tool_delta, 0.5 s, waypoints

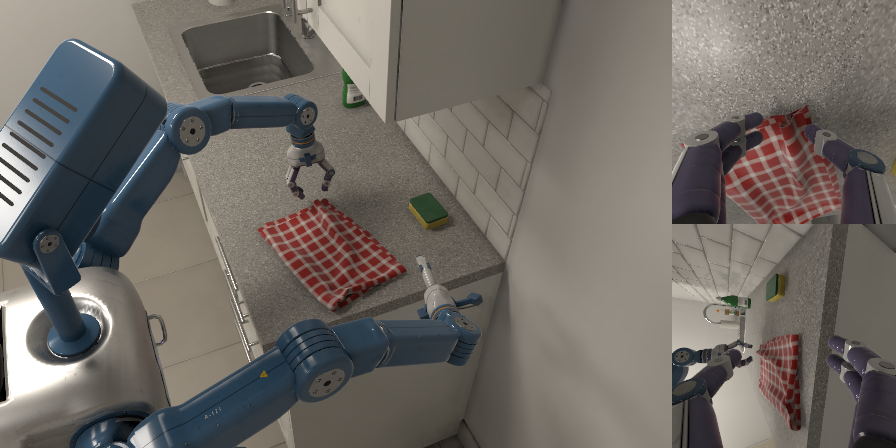R 180 1080 861, -10 42 90, 30 88 -38, 96, tips 0 -57 146, 12 56 146, -12 56 147. L -80 1125 1212, 10 99 -8, 97 -9 21, 45, tips 0 32 146, 12 -31 147, -12 -31 146. Camera 2095, -1 72 69, 100 2 0

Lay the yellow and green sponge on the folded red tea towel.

R500500500500500500499t500500500i500500500m500500500 L496510492495503508561t500536500i500464500m500464500
